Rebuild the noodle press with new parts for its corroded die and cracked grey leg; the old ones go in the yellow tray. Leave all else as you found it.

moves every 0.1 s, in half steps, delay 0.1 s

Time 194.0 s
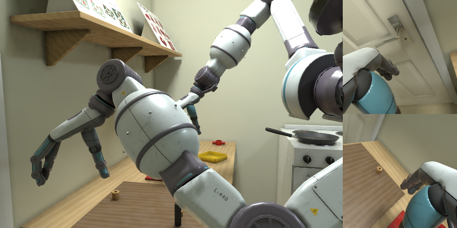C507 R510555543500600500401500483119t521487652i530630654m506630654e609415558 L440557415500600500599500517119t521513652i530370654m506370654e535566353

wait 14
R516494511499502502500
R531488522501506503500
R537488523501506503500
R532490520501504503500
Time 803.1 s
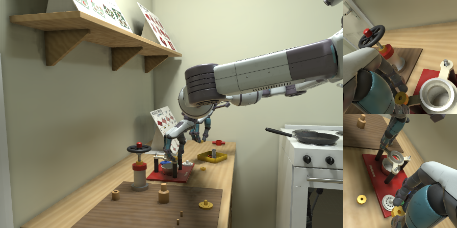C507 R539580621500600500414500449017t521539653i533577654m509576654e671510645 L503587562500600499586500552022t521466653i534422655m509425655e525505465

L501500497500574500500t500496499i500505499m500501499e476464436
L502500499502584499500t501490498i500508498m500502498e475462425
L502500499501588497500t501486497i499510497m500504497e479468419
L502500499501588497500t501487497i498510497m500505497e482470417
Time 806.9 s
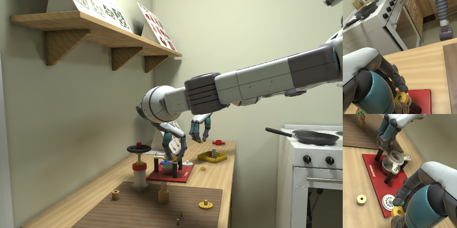C507 R539580621500600500414500449017t522539653i533577654m509575654e671510645 L503587562500600500404500473017t521463653i534425655m509426654e526512464

L500500496m500499500
Lt500501500
Li500499500m500499500
Lt500503500i500497500m500498500
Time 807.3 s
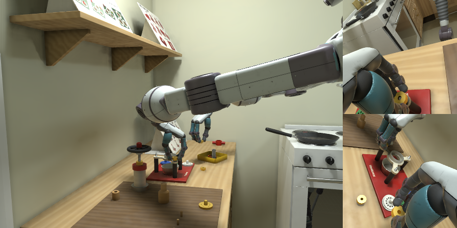C507 R539580621500600500414500449017t522539653i533577654m509575654e671510645 L503587562500600500404500473020t521464653i534423655m508424655e526512463

Lt501506500i500491499m500491499
Li499493499m501490499
Lt501503500
Lt500499500m500498500
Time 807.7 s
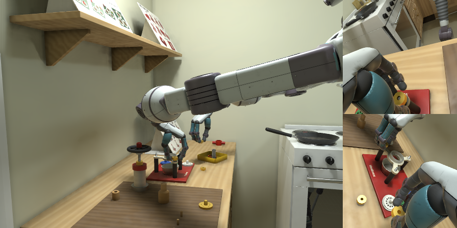C507 R539580621500600500414500449017t522539653i533577654m509575654e671510645 L503587562500600500404500473034t521469653i534416654m509415654e526512463

L501498502m500502501
L501498502500496500500i500501500
L501498502500476500500
L500500500500452500500
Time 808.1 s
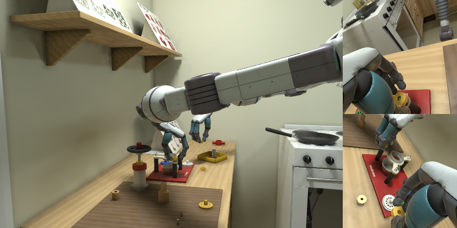C507 R539580621500600500414500449017t522539653i533577654m509575654e671510645 L503587562500600500404500472033t521468653i533415654m509415655e526512463

L498500496500428500500e480506409
L498500496502414499500e480498391
L501498497503410501500
L502498499503414501500e485474404
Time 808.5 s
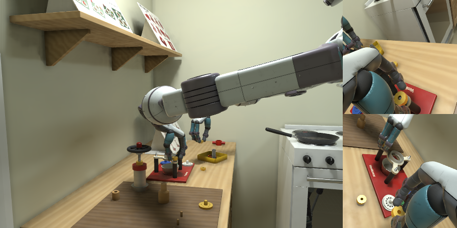C507 R539580621500600500414500449017t522539653i533577654m509575654e671510645 L503587562500600498427498431032t521468653i533416654m509416655e522512447

L503496501504424500500e487460426
L501498502504434500500e485440449
L503500501504440500500e484408477
L502500499503444501500e487394496
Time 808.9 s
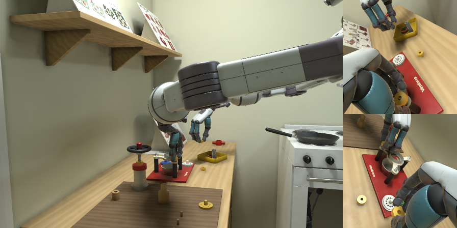C507 R539579621500600500414500449017t522539653i533577654m509575654e671510645 L503587562500600498475498403032t521468653i533416654m509416655e519504433

L500496500503452501500e492408506
L502500499502458499500e497422517
L501502497500460500500
L498494501501460502500
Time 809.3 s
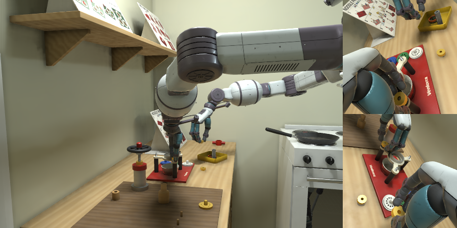C507 R539580621500600500414500449017t522539653i533577654m509575654e671510645 L503587562501600499516499401032t521468653i533416654m509416655e517481435

L504504500500454500500
L502502499500448500500
L500498500499444503500
Rm500495498 L500500500499438503500e500534509
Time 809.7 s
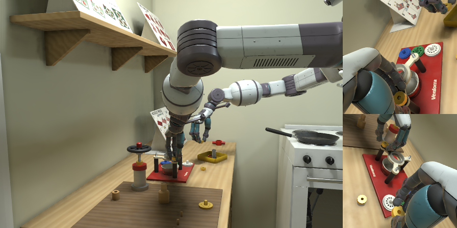C507 R539580621500600500414500449017t522539653i533577654m509575654e671510645 L504587562501600500549499413032t521468653i533416654m509416655e517485434

L501502502499422503500e502534530
L502500504499410503500e506536551
L503498505499404503500e509534570
L502502504498404501500e512532581
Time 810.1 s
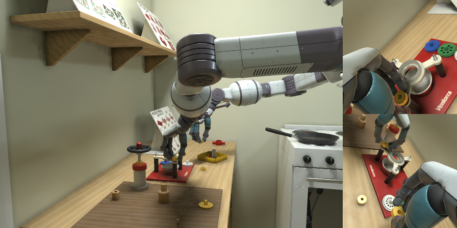C507 R539579621500600500414500449017t522539653i533577654m509575654e671510645 L504587562501600501589499454032t521468653i533416654m509416655e518492443

L501504502496404502500e517534590
L501500502496404502500e522534592
L503502501496404502500e527538592
L503502501496412500500e528538585
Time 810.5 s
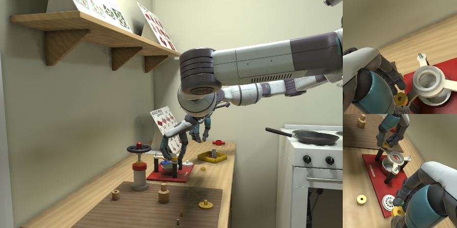C507 R539580621500600500414500449017t522539653i533577654m509575654e671510645 L503587562501600502599499514032t521468653i533416654m509416655e521497455

L503502501496434500500
L502502499496458500500
hold
hold
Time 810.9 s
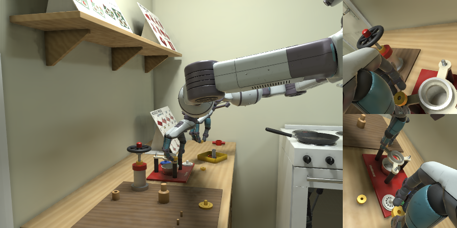C507 R539580621500600500414500449017t522539653i533577654m509575654e671510645 L504587562500600501579500561032t521468653i533416654m509416655e525504468

L502500499497500499500
hold
hold
hold
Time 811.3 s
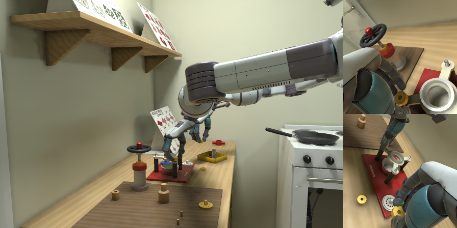C507 R539580621500600500414500449017t522539653i533577654m509575654e671510645 L504587562500600500579500561032t521468653i533416654m509416655e526504469

Lt500499500i500501500m500502500
Lt500496500i500504500m500505500
Lm500505500
Lt500496500i500504500m500505500
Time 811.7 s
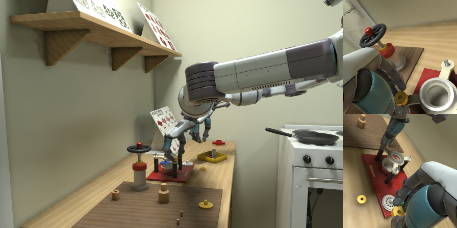C507 R539580621500600500414500449017t522539653i533577654m509575654e671510645 L504587562500600499579500561025t521465653i533419654m509420655e526504469

Lt500496500i500504500m500505500
Li500504500m500501500
L500500500500502500500t500501500i500499500m500501499
L500500500500520500500t500495498i500501499m500504498
L500500500500544500500t501490498i499504499m499506498
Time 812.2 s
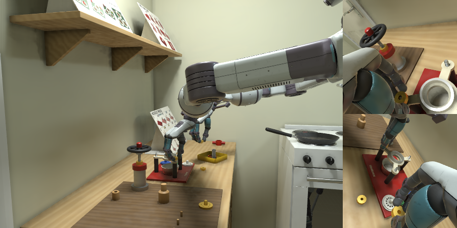C507 R539580621500600500414500449017t522539653i533577654m509575654e671510645 L504587562500600499580500559022t521464653i534421655m509422655e525504468

L500498500500566500500t501488497i499506499m499507498e479466446
L499500498502578499500e476460431
L501500497502584499500t501488497i499506498e476462422
L502500499502588499500e479468419
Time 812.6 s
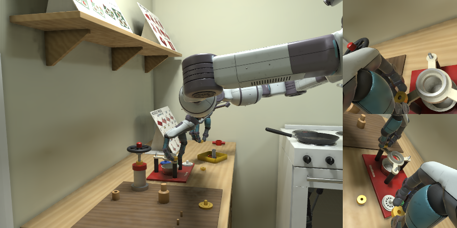C507 R539579621500600500414500449017t522539653i533577654m509575654e671510645 L504587562500600499598501521019t522462653i533422655m508424654e522498459

L500500500502588499500t500488497e482472417
L499498498503588496500e486474420
Rt500513496m500496499 L499498498503586496500e491474426
L499498498503586496500e493472438
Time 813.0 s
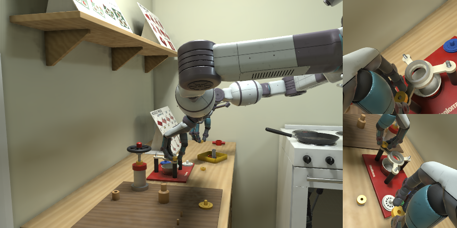C507 R539580621500600500414500449017t522539653i533577654m509575654e671510645 L504587562500600498587500451018t522462653i533422654m508424654e518490440

L499498498503584496500e495466455
L502500499503580496500e497448481
L502500499504566498500e500438504
L502500499501550497500e503450514
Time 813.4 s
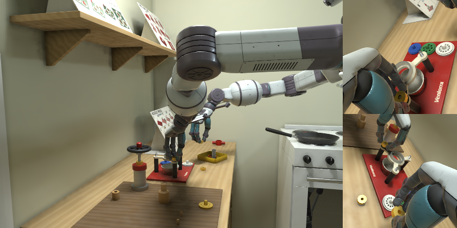C507 R539580621500600500414500449017t521539653i533577654m509576654e671510645 L504587562499600498550499414018t522461653i533421654m508424655e517483435

L502500499501540497500e503468514
L500500500501538497500e501492506
L501500502501538497500e498534487
L501500502499540498500t499489497i499507498e497576472
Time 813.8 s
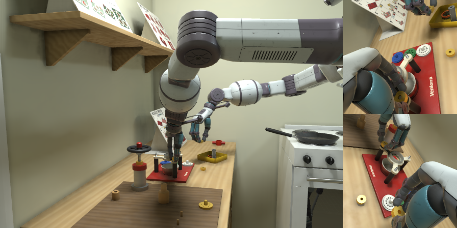C507 R539580621500600500414500449017t521539653i533577654m509576654e671510645 L503587562499600499519499402018t522461653i533421654m508424655e518476438

L500498500499542498500e500598469
L500498500501544497500e506602477
L501498502502550499500e511604490
L503498501500560500500e517606511
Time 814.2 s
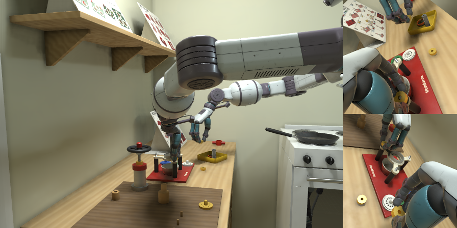C507 R539580621500600500414500449017t521539653i533577654m509576654e671510645 L503587562500600499484499401018t521461653i533422654m508424655e518499432

L502500499500568500500e517584538
L500500500499576498500e516548566
L501500502497584499500e514522589
L501500502498588501500e515508605
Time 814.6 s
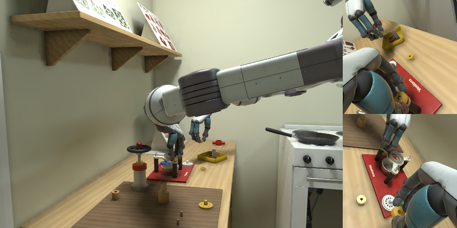C507 R539580621500600500414500449017t521539653i533577654m509576654e671510645 L503587562500600500437500422018t520461653i533422654m508424655e522512444

Rt502512497m499494498 L501500502498586501500e520496609
L501500502497568499500e519490594
L501500502496546500500e516490571
L503500501496524502500
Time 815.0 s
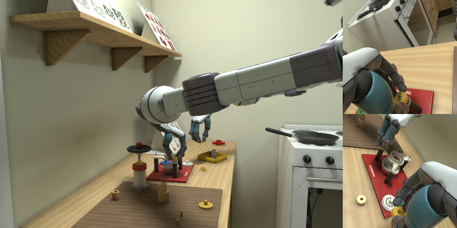C507 R539580621500600500414500449017t521539653i533577654m508575654e671510645 L503587562501600502407501463018t520462653i533422654m508424654e524512459

hold
L502500499
hold
hold
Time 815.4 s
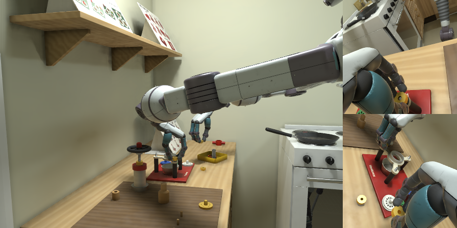C507 R539580621500600500414500449017t522539653i533577654m508575654e671510645 L503587562501600501404501473018t521462653i533423654m508425654e526511463

hold
L502500499498500501500t500490497i500504499m500503498
Lt500497499i500501499m500501499
Lt500501500i500499500m500499500
hold
Li500499500m500499500
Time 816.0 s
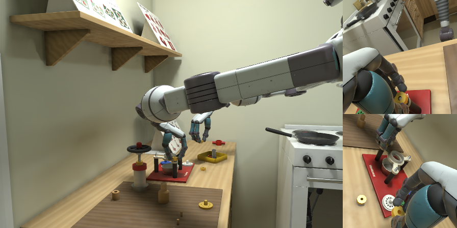C507 R539580621500600500414500449017t522539653i533577654m508575654e671510645 L503587562501600500404501473021t521464653i533422654m508424654e526511464

Lt500500499i500498500m500499500
Lt500502500i500496500m500497500
Lt501504500i500495500m500492500
Lt501504500
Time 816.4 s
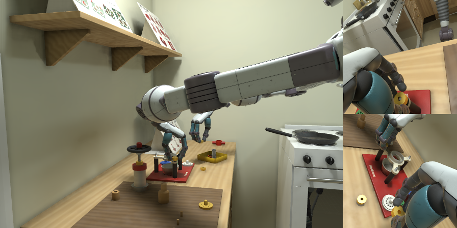C507 R539580621500600500414500449017t522539653i533577654m508575654e671510645 L503587562500600500404500473027t521467653i533418654m508420654e526511464

Lt501502500m501496500
L498500501500496500500i500499501
L498500501500476500500
L500500500500452500500
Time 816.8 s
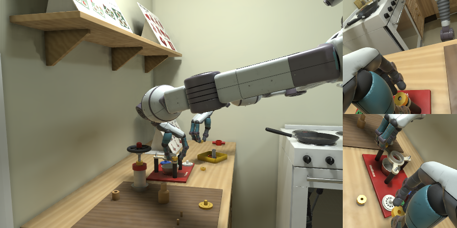C507 R539580621500600500414500449017t522539653i533577654m508575654e671510645 L503587562500600500405500470033t521469653i533416654m509416654e526511463

L498500496501430502500e481504406
L498498496501414502500e480496391
Rt500512497 L500496496503410501500e483488392
L503498496504414500500e483470405
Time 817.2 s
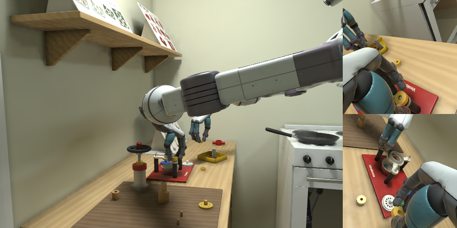C507 R539579621500600500414500449017t522539653i533577654m508575654e671510645 L503587562499600498433498426033t521469653i533416655m509416654e522511447

L502496499504422500500e485456427
L500496500504432500500e488450450
L503500501503440501500e487422475
L500498500503446501500e487400496
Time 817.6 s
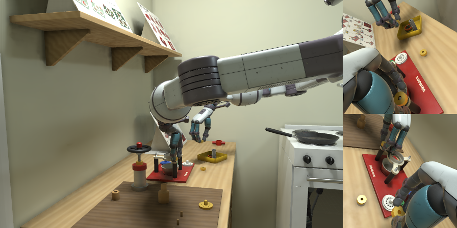C507 R539580621500600500414500449017t521539653i533577654m508575654e671510645 L503587562500600498487498401033t521469653i533416655m509416654e518498432

L500498500503452501500e492410506
L502500499502456499500e496436509
L502500499500458500500
L501500497500456500500
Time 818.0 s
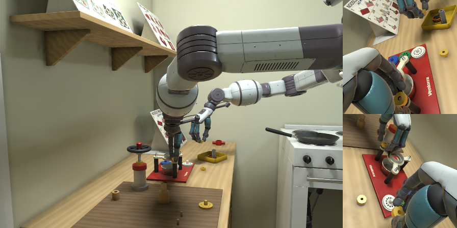C507 R539580621500600500414500449017t521539653i533577654m508575654e671510645 L503587562501600499517499401033t521469653i533416655m509416654e517485433

L500498500501452502500
L500500500501446502500
L501500502499442503500
L499500503499432503500e504536516
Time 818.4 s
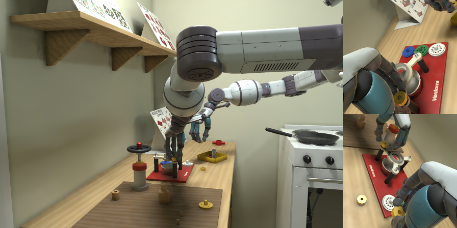C507 R539580621500600500414500449017t521539653i533577654m508575654e671510645 L504587562501600500555499417033t521469653i533416655m509416654e517488433

L499500503499418503500e505534536
L501500502499408503500e506534555
L503502501498404501500e510534571
L501500502498402501500e514532585
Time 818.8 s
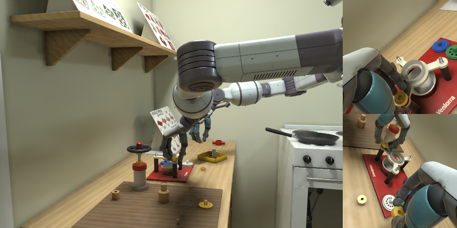C507 R539580621500600500414500449017t521539653i533577654m508575654e671510645 L504587562501600501594499467033t521469653i533416655m509416654e519495443

L501500502496402502500e520532591
L503502501495404503500e524536595
L501500502495404503500e528538594
L501500502496418500500e527534578
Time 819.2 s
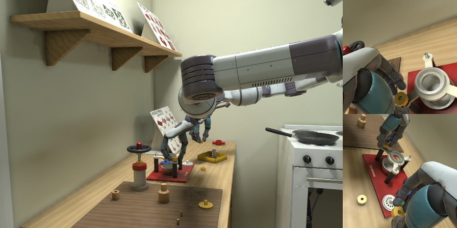C507 R539580621500600500414500449017t521539653i533577654m508575654e671510645 L503587562500600502593500536033t521469653i533416655m509416654e523502460

L504502500496442500500e523526558
L502498499496468500500
L502500499497486499500
hold
